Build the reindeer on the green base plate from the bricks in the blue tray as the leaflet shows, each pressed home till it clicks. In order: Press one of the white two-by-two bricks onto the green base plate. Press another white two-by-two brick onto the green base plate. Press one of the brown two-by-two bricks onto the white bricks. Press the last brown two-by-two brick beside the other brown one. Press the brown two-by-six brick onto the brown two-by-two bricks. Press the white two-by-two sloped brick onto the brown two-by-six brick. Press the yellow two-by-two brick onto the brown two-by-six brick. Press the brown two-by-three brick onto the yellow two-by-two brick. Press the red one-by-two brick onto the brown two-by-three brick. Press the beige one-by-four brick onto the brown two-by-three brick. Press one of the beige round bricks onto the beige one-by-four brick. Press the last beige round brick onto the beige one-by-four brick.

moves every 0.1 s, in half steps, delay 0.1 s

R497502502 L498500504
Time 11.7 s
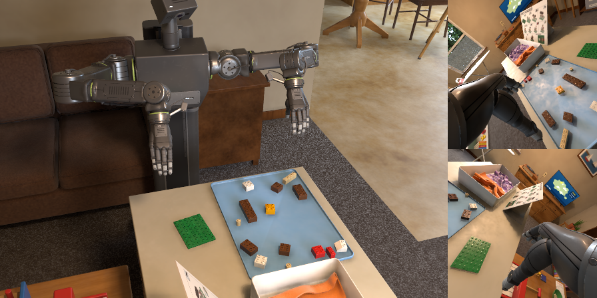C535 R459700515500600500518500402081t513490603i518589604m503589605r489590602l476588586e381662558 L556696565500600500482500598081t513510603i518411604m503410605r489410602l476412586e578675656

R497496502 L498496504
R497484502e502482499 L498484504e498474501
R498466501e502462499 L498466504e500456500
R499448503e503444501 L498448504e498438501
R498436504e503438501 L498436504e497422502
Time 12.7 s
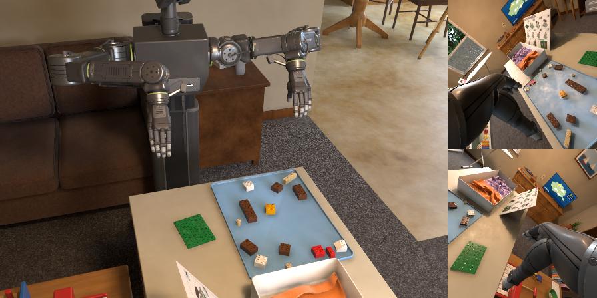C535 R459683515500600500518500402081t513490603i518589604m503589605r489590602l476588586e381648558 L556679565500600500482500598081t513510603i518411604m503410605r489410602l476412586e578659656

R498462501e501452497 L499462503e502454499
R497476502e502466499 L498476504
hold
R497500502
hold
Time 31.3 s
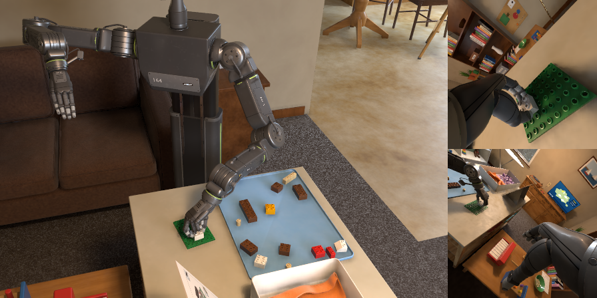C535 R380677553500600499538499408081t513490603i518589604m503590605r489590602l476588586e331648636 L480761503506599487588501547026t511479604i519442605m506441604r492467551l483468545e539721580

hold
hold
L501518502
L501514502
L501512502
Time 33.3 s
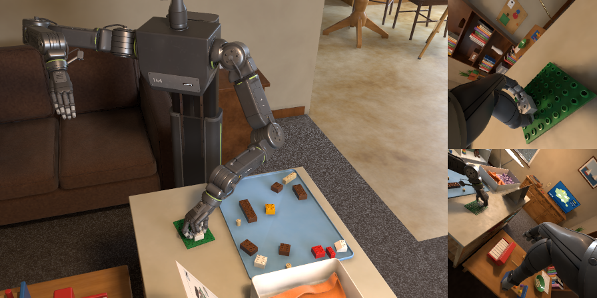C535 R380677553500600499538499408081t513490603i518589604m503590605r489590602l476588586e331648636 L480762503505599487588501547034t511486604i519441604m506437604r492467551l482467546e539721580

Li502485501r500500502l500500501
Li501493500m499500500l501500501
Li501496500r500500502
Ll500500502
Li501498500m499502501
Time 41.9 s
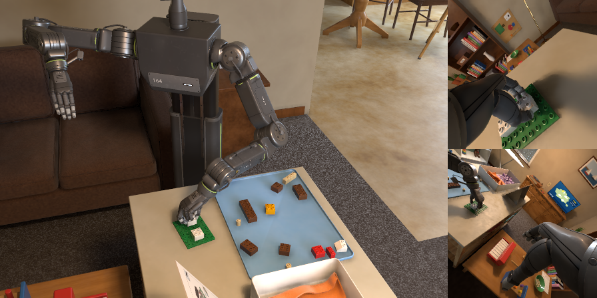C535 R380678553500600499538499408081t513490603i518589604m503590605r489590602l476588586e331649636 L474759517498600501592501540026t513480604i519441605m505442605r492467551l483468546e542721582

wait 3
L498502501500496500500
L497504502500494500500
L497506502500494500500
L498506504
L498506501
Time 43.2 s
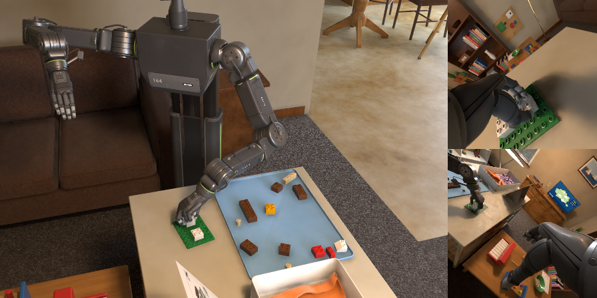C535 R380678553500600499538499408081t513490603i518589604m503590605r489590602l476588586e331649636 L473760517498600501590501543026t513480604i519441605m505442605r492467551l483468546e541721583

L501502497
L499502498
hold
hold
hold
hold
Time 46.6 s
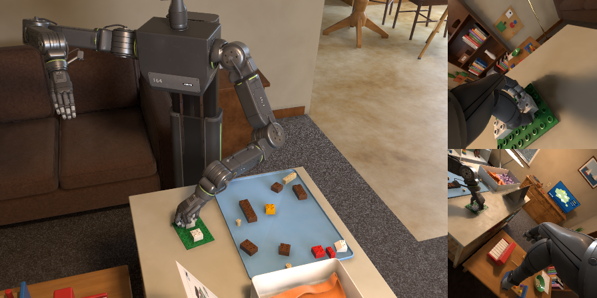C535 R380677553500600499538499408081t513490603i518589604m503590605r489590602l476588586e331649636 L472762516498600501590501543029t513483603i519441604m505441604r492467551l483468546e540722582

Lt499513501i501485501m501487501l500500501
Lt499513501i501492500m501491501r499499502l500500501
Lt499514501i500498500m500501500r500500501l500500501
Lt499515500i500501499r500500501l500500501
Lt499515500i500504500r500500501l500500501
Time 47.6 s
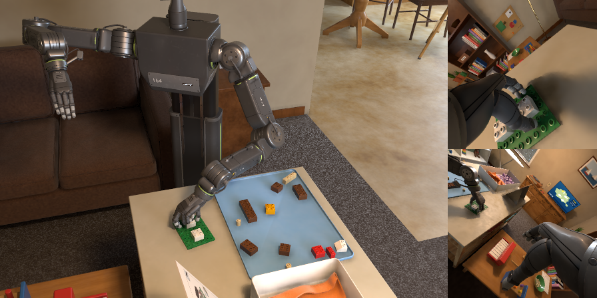C535 R380678553500600499538499408081t513490603i518589604m503590605r489590602l476588586e331649636 L472762516498600501590501543055t512498605i520430605m505431605r492467555l482468549e540722582

L504498502t500490501i499506500m500505500l500499500
L504476502t501476499i499512499m500511498r500500498l501499499
L518450498501496497500t502466494i498519497m500516496l501500498
L541428491499488498500t499502499i500496500m500495500r500500501l500500501
L573432481499478498500t499512500i501491501m500490502
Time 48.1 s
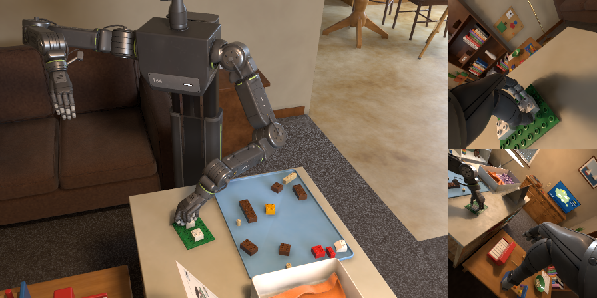C535 R380678552500600499538499408081t513490603i518589604m503590605r489590602l476588586e331649636 L473759516498600501590501543027t514480604i519440604m505440603r492466554l482467548e541721582

L602452471500468500500t499514500i501490501m500489502
L622476463500462500500t500506500i501496500m500496500
L634492455500458500500t500501500i500499500
L638496453499456498500i500501500m500501500
L639496455501454497500t500499500e539478521
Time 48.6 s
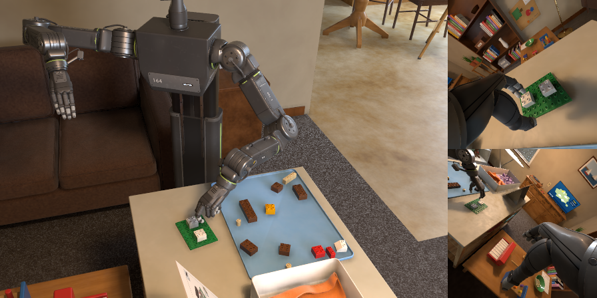C535 R380677553500600499538499408081t513490603i518589604m503590605r489590602l476588586e331649636 L493749510498600500579501562049t513492604i520430605m505430605r492466556l482467550e552715584

L639498455501454497500i500501500
L640502452501452497500
L638504450499452498500
L637506451499452498500
L634508455499454498500
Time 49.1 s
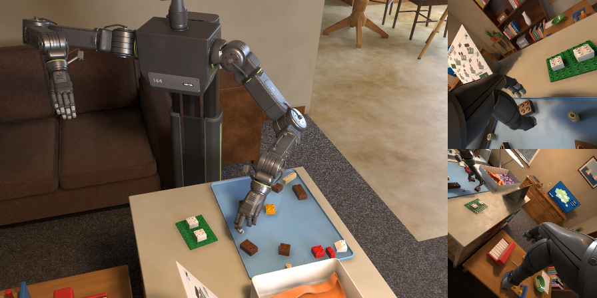C535 R380677553500600499538499408081t513490603i518589604m503590605r489590602l476588586e331649636 L521748499499600501554500584048t512491604i520431605m505431605r492466556l482467550e559711588

L631512457501458497500
L614518463500466496500
L585524474500476496500
L552528485499486498500
L529524494499492498500
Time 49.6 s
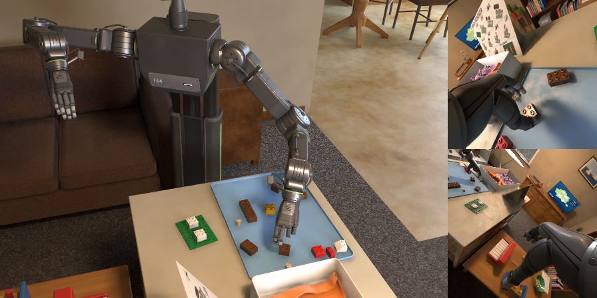C535 R380677553500600499538499408081t513490603i518589604m503590605r489590602l476588586e331649636 L546751490499600501529500596048t512491604i520431605m505431605r492466556l482467550e561708586

L513516499
hold
hold
hold
hold
hold
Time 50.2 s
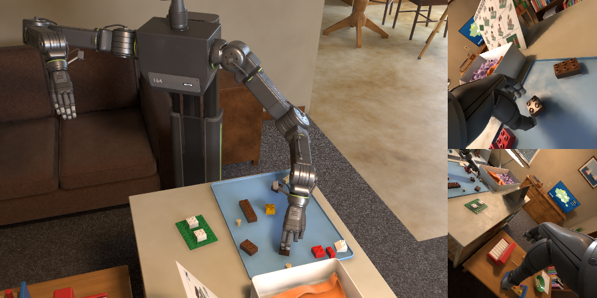C535 R380677553500600499538499408081t513490603i518589604m503590605r489590602l476588586e331649636 L550754489500600500526500597048t512491604i520431605m505431605r492466556l482467550e560709586

hold
hold
L498500501
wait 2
L493516497500496500500
L490530495500492500500
L490542495500490500500
L493542497
L497532499
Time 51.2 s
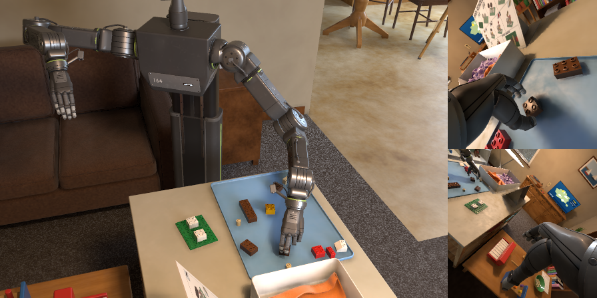C535 R380677553500600499538499408081t513490603i518589604m503590605r489590602l476588586e331649636 L549757488500600501523500597048t512491604i520431605m505431605r492466556l482467550e558710585

L498522501
hold
L501506502
L501502502
hold
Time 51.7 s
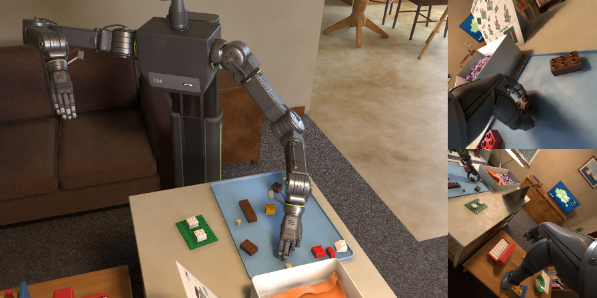C535 R380677553500600499538499408081t513490603i518589604m503590605r489590602l476588586e331649636 L548762488500600500521500598048t512491604i520431605m505431605r492466556l482467550e556712584

hold
L504500502t500494500i500506500m500506500
L505500501t500488500i500511500m500511500
L505500501498500501500t500488500i500512500m500512500
Lt500497500i500502500m500502500
Lt501488498i499505499m500505498r500500498l500500499
Lt502475492i498511496m500510495l501500498
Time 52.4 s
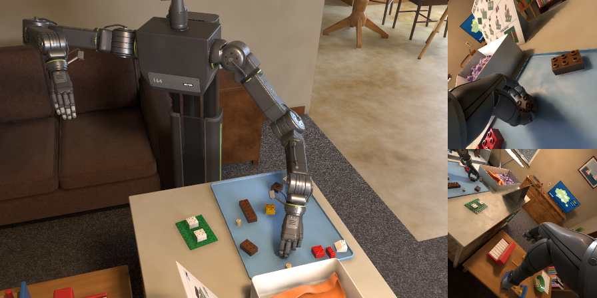C535 R380678553500600499538499408081t513490603i518589604m503590605r489590602l476588586e331649636 L549762488500600500521500598029t512482605i520441606m505440606r492466556l482467550e557712585

Lt503470488i498515495m499514494r500500497
Lt503472489l501500498
Lt503471488i499517495m499516494r500500498l501500498
Lr500500498l500500498
Ll501501498
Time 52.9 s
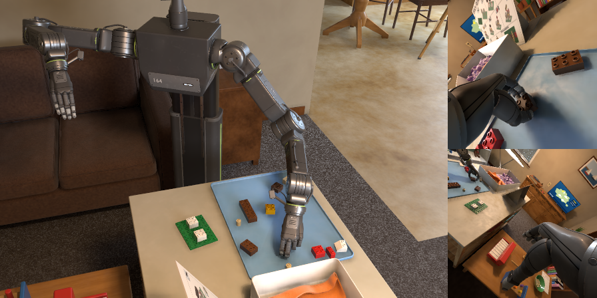C535 R380678553500600499538499408081t513490603i518589604m503590605r489590602l476588586e331649636 L549762488500600500521500598026t513479604i519441605m504441604r492467553l483467547e557712585

Ll501501499
hold
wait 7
L501480502
L498458504500502500500
L478440506500510500500
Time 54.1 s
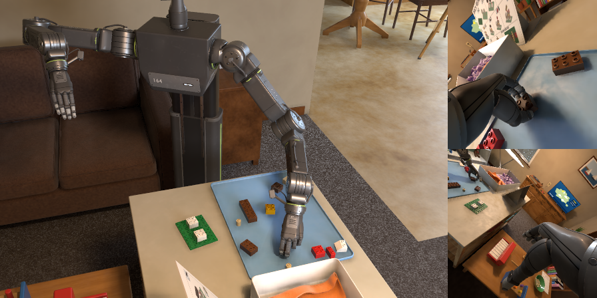C535 R380678553500600499538499408081t513490603i518589604m503590605r489590602l476588586e331649636 L549760488500600500521500598026t513479604i520441605m504441604r492467551l483468546e557711585

L452436510500520500500
L420450514500530500500
L394468518500538500500
L377484521501544502500
L373490522501548502500
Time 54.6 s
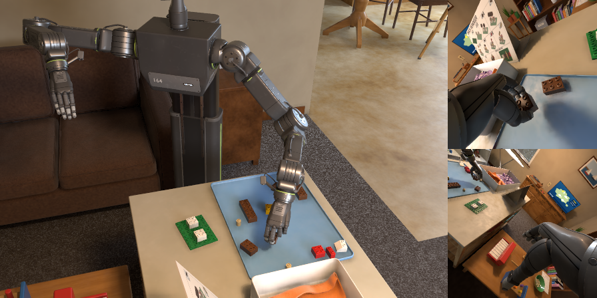C535 R380677553500600499538499408081t513490603i518589604m503590605r489590602l476588586e331649636 L536750490500600500538500593026t513479604i520441605m504441604r492467551l483468546e559709585

L372496524502548503500
L375498525500548504500
L378498527500548504500
L381498528499548503500
L380502526501548502500
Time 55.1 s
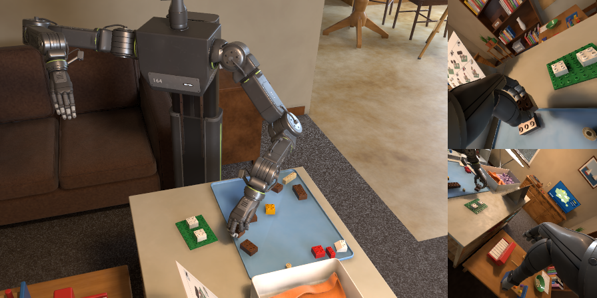C535 R380678553500600499538499408081t513490603i518589604m503590605r489590602l476588586e331649636 L510749495499600500566500575026t513479604i520441605m504441604r492467551l483468546e554712581

L379508525501546502500
L379512525501544502500
L385516523501538502500
L411522519501528502500
L441526515501518502500
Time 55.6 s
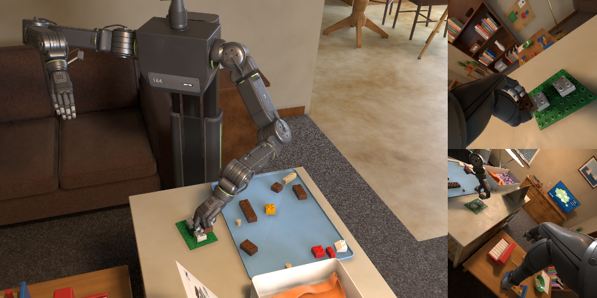C535 R380678553500600499538499408081t513490603i518589604m503590605r489590602l476588586e331649636 L486751500499600501586500551026t513479604i520441605m504441604r492467551l483468546e544715574

L470524509
L487518506498504501500
L495512503498502501500
hold
hold
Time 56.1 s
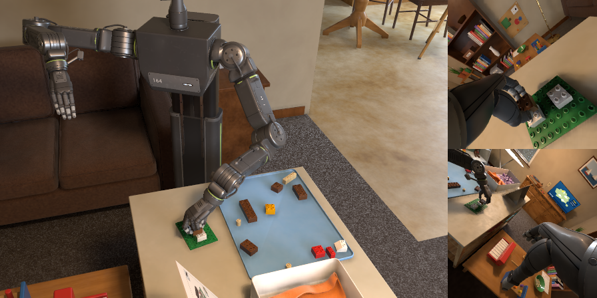C535 R380678553500600499538499408081t513490603i518589604m503590605r489590602l476588586e331649636 L480754501499600501589501545026t513479604i520441605m504441604r492467551l483468546e539716573

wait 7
L503500501
hold
hold
L511498503
L520496502500502500500
L522494501
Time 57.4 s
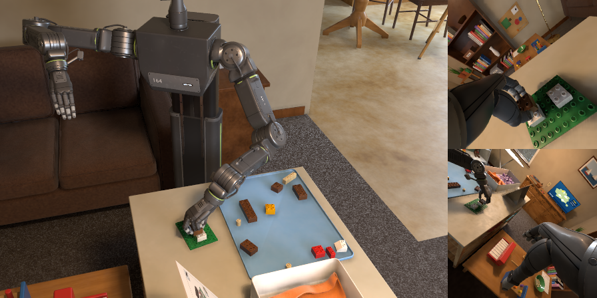C535 R380678553500600499538499408081t513490603i518589604m503590605r489590602l476588586e331649636 L480754501498600501589501545026t513479604i520441605m504441604r492467551l483468546e540716573

L517496501
hold
hold
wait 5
L502506503
L502512508503498501500
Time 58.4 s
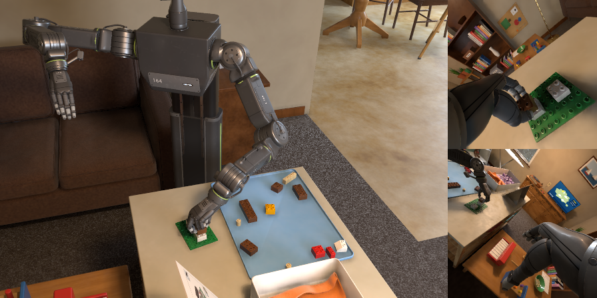C535 R380678553500600499538499408081t513490603i518589604m503590605r489590602l476588586e331649636 L483753501498600501589501545026t513479604i520441605m504441604r492467551l483468546e542716574

L502514508
L500512504
hold
L500506500
L499502498
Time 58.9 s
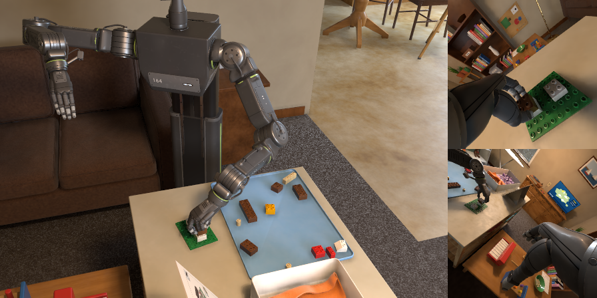C535 R380678553500600499538499408081t513490603i518589604m503590605r489590602l476588586e331649636 L483755502498600503589500545026t513479604i520441605m504441604r492467551l483468546e541716574

L499502498
L499502498
L499502498
L499502498
L499502498
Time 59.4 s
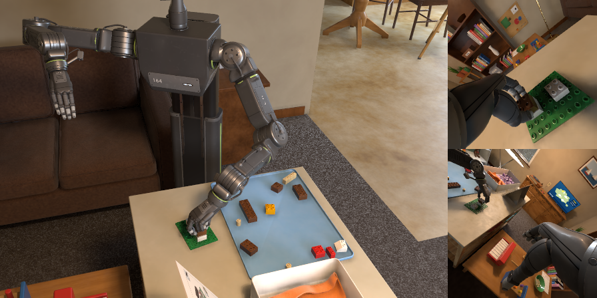C535 R380678553500600499538499408081t513490603i518589604m503590605r489590602l476588586e331649636 L483756502498600503589500545026t513480604i520441605m504441604r492467551l483468546e541716574

hold
L500502500
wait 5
L501504502
L501508502
L501514502
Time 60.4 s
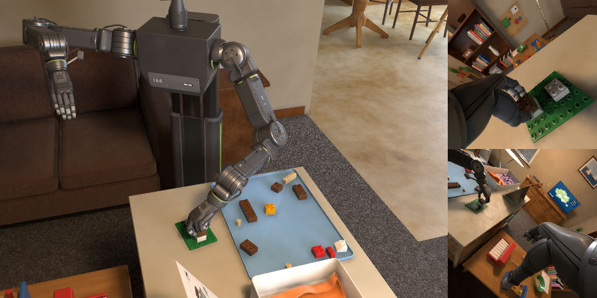C535 R380678553500600499538499408081t513490603i518589604m503590605r489590602l476588586e331649636 L483756501498600503589500545026t513480604i520441605m504441604r492467551l483468546e540716573

L501518502
L503522501
L503526501
hold
hold
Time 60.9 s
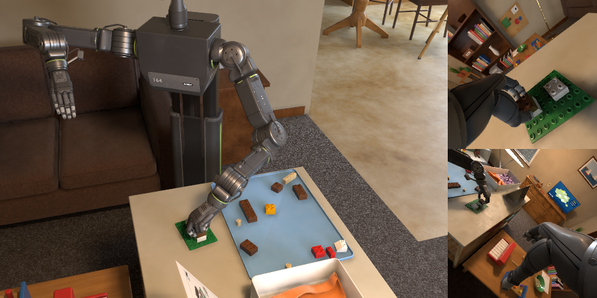C535 R380677553500600499538499408081t513490603i518589604m503590605r489590602l476588586e331649636 L483757501498600502589501546025t513480604i520442605m504442604r492467551l483468546e540716574

L503514501
L503508501
hold
hold
hold
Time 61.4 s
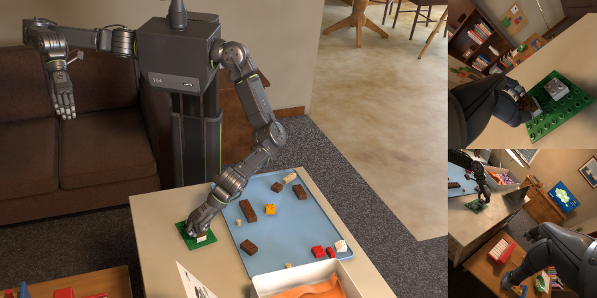C535 R380678553500600499538499408081t513490603i518589604m503590605r489590602l476588586e331649636 L482757501498600502589501545026t513480604i520442605m504442604r492467551l483468546e540716573

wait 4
L502506503t501484496i499508498m500508498l499500500
L502504503t501500500i500501500m500501500l500500501
Lt500501500i500499500m500499500l501500500
L502498503t500501500i500498500m500499500l501500500
L501480502t500501500i500498500m500498500
L502454503t500502500i500498500m500498500
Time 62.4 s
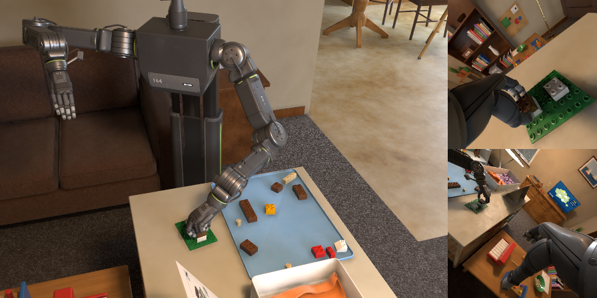C535 R380678553500600499538499408081t513490603i518589604m503590605r489590602l476588586e331649636 L482757501498600503589500545030t513482604i521440605m504440604r492467551l483468546e540716574

L517432516499498498500t500509500i500492500m500491500r500500502l500500501
L538424535498494501500t500508500l500500502
L569442563495488508500m501495500l500500502
L591468587492486514500t500502500i499498500r500500502l500499502
L607490601490484518500l500499502
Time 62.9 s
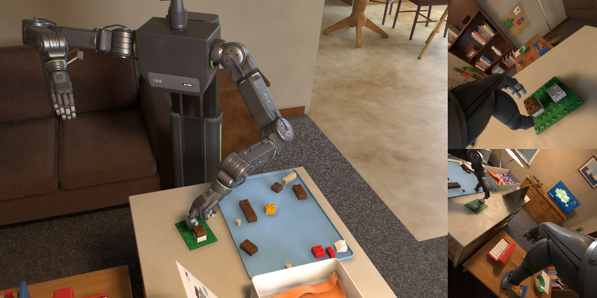C535 R380678553500600499538499408081t513490603i518589604m503590605r489590602l476588586e331649636 L487745505498600501588502548046t513490604i521432605m505431605r492467553l483468548e548713577

L609502605489484516500
L606508604491482512500r500500501
L603514603495482508500l500500501
L604516605498482501500t500499500e547458645
L606516604501482497500
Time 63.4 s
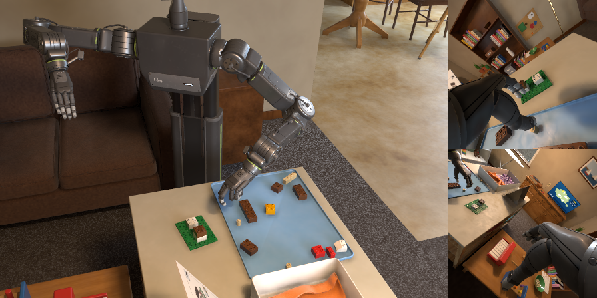C535 R380677553500600499538499408081t513490603i518589604m503590605r489590602l476588586e331649636 L509744526487599493580515558047t513491604i520431605m505432605r492467555l482467550e569707606

L608516603505482492500
L607516601509482488500
L605518600515482482500m500499500
L604522598516482481500e472486608
L605524595514484484500e441518606
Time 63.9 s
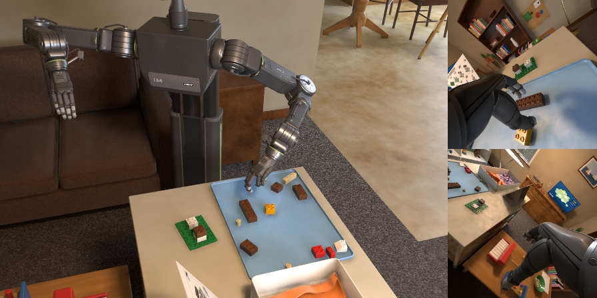C535 R380677553500600499538499408081t513490603i518589604m503590605r489590602l476588586e331649636 L530747546493600494572509568046t513490604i520431605m505431605r492467555l482467550e572699634

L597526590508484490500e428530600
L578530574e438522575
L554534554502492496500e454518547
L533534531e465522524
L518526517e472522512
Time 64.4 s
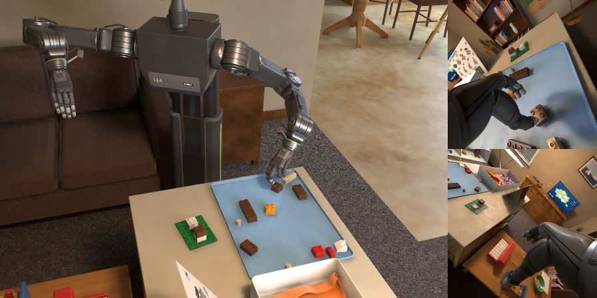C535 R380677553500600499538499408081t513490603i518589604m503590605r489590602l476588586e331648636 L548751563499600499566501575047t513490604i520431605m505431605r492467555l482467550e561703652

L508518509e482516504
L503512505
hold
hold
hold
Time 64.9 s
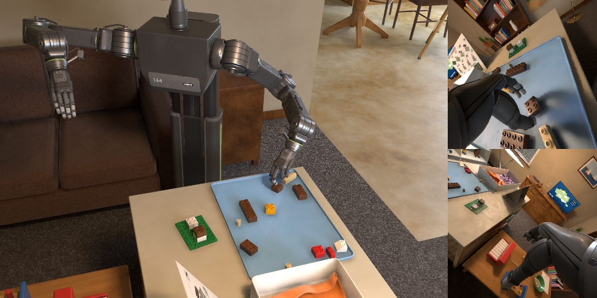C535 R380677553500600499538499408081t513490603i518589604m503590605r489590602l476588586e331648636 L551753565500600500565500576047t513490604i520431605m505431605r492467555l482467550e557706654

hold
L500510500
L500514500
hold
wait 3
L495522496500498500500
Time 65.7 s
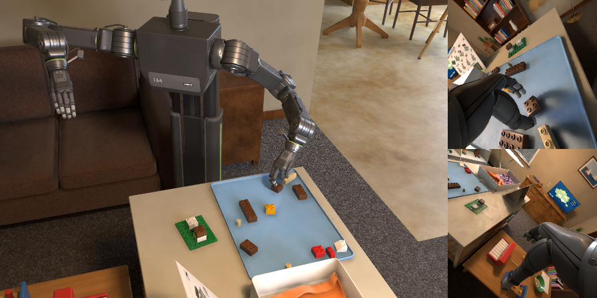C535 R380677553500600499538499408081t513490603i518589604m503590605r489590602l476588586e331648636 L550754565500600500565500576047t513490604i520431605m505431605r492467555l482467550e557706653

L493536493500496500500
L493546493
L495546496
L499538498
L500528500
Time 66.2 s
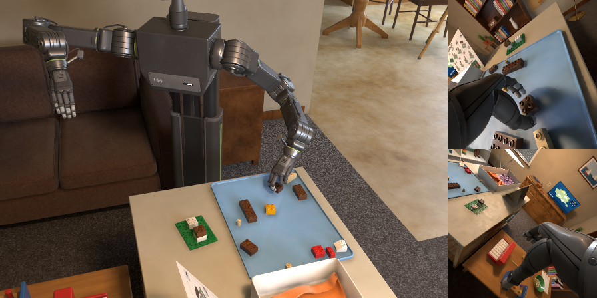C535 R380677553500600499538499408081t513490603i518589604m503590605r489590602l476588586e331648636 L549760564500600500564500577047t513490604i520431605m505431605r492467555l482467550e555708652

L501518502
hold
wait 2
Lt500494500i500506500m500505500
Lt500488500i500511500m500511500
Lt500488500i500512500m500511500
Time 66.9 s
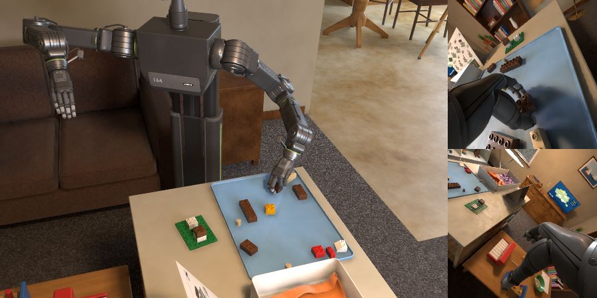C535 R380677553500600499538499408081t513490603i518589604m503590605r489590602l476588586e331648636 L549762564500600500564500577045t513489604i520432605m505432605r492467555l482467550e555709652

Lt500498500i500501500m500500501
Lt501489498i499504499m500503499r500499499l500500499
Lt502476492i499510497m500509496r500500498l500500498
Lt503470489i499515496m499514495r500500497
Lt503473489i499516495l501500498
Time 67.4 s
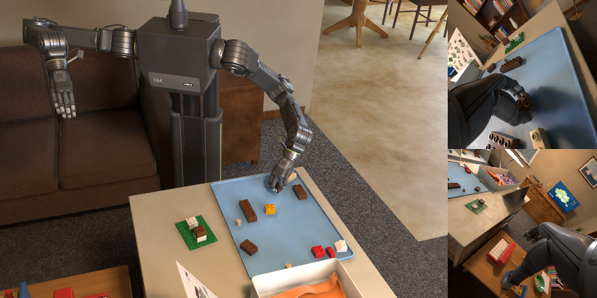C535 R380677553500600499538499408081t513490603i518589604m503590605r489590602l476588586e331648636 L549762564500600500564500577027t513479604i520440605m505439605r492466554l482467549e555709652

Lt503472489i498518495m499516495r500500498l501500498
Lr500500498
Lr500500498l500500498
Lt503471488r499500498l500500498
hold
Lt503472489i498516495m500514495r500499498l500499498
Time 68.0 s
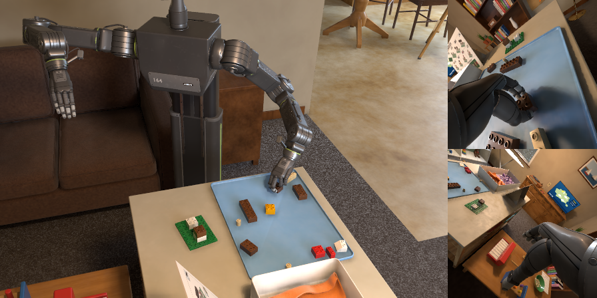C535 R380677553500600499538499408081t513490603i518589604m503590605r489590602l476588586e331648636 L549762564500600500564500577026t513479604i520441605m505440605r492467549l482467545e555709652

hold
Lt503473490m500513495l501501501
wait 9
L501486502
L497464499
L477444489500504500500
L450442472498508501500
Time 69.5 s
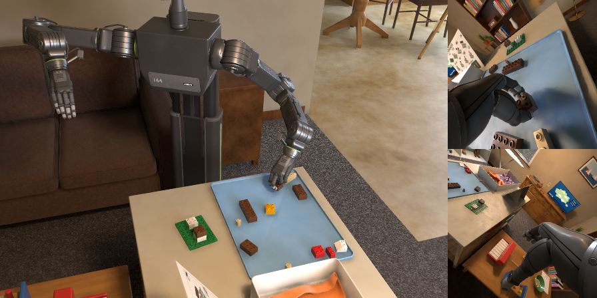C535 R380677553500600499538499408081t513490603i518589604m503590605r489590602l476588586e331648636 L549758564500600500564500577026t513479604i519441605m506440605r492466548l483468545e555708652

L420456450499512503500
L401474434499516503500
L390488427501518502500
L387494426498518501500e533516393
L384496426498518501500e528514385
